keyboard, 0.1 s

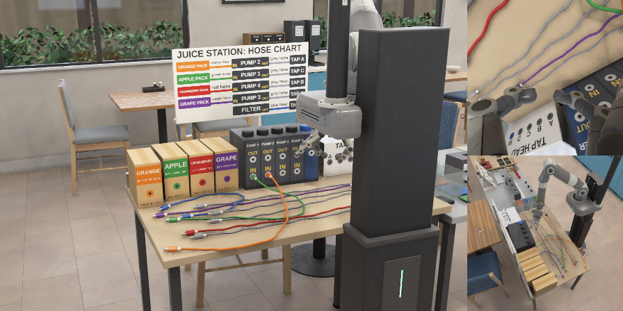R 356 571 1842, -1 99 16, -94 -6 33, 26, tips 0 -26 158, 30 125 157, 0 24 160, -30 124 157. Base. Camera 1508, -1 29 96, 100 2 0

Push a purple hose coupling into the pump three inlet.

> d15 f5 w2 e3 x1
